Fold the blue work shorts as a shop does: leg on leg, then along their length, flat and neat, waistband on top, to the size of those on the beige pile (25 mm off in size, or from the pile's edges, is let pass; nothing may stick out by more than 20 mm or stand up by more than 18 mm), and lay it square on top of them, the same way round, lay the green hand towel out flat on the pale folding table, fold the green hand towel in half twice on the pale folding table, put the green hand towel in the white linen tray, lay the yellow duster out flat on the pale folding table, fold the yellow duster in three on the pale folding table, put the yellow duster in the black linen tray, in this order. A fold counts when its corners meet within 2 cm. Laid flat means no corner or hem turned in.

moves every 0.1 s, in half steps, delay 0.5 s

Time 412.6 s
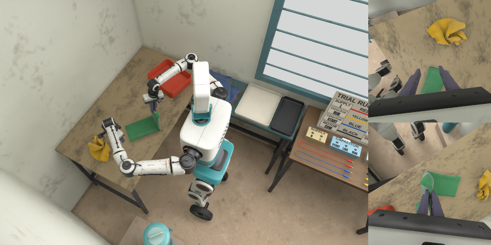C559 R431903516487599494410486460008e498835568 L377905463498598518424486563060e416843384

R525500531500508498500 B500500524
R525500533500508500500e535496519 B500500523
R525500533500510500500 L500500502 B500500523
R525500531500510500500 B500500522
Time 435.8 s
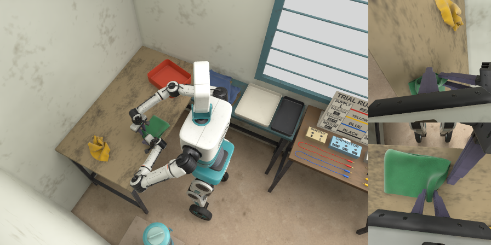C559 R409942496504600505446506416025e470856527 L411942477445571544445429544000e423879379

hold
hold
hold
hold
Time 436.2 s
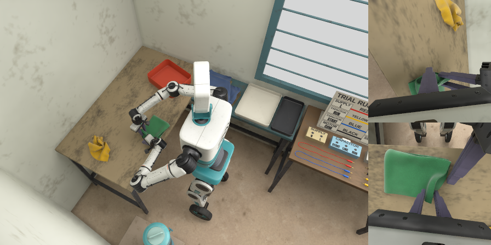C559 R409942496504600505446506416030e470856527 L411942477445571544445429544000e423879379

R500496500500500500497
R500494500500500500490
R500492502
R500492500500500500492
R500490500
R500490498500500500493
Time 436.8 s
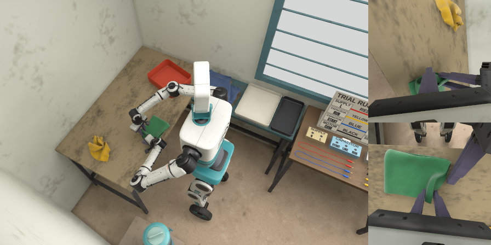C559 R409942496504600505446506416024e470855528 L411942477445571544445429544000e423879379

R500492500500500500493
R500496500500500500494
R500498500500500500494
R500498500500500500494
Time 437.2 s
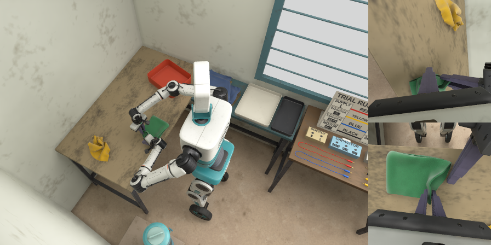C559 R409940496504600505446506416013e470854528 L411942477445571544445429544000e423879379

hold
hold
hold
hold
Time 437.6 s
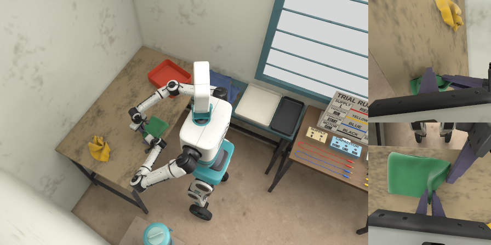C559 R409939496504600505446506416011e470854528 L411942477445571544445429544000e423879379

hold
L501488522
L501480544e488496544
L497486551
L494500543
R500500500 L496514529
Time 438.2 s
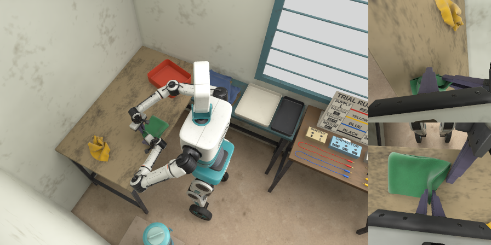C559 R409939496504600505445506416011e470854528 L411942477445571544445429544000e423879379

R500500500500500500514 L498526514
R500500500500500500506 L501532504
L500528502
L500522500
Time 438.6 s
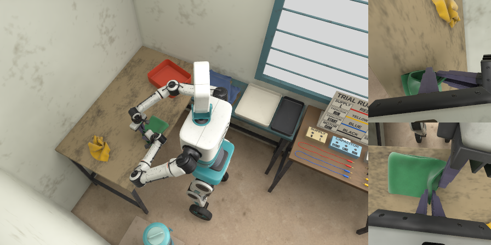C559 R409939496504600505445506416011e470854528 L411939486445571544445429544000e422879386

L500516498
L499510496
L497504494
L497502492
